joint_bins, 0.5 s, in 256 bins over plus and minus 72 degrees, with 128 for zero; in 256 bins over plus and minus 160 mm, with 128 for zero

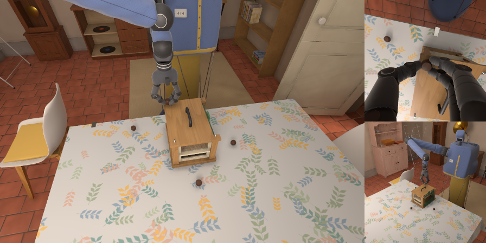R joints 116 41 -117 130 -71 8 78, 601 -187 198, -1 0 -100, -14 99 0, 14, tips 0 -19 175, 15 19 177, -15 16 176. Torso joints 669. Base. Camera 1288 -224 785, -67 11 -73, 16 99 0

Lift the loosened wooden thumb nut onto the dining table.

131 126 125 128 131 129 37 0 128 125 130 128 131 128 128 131 128 127 128 128 128
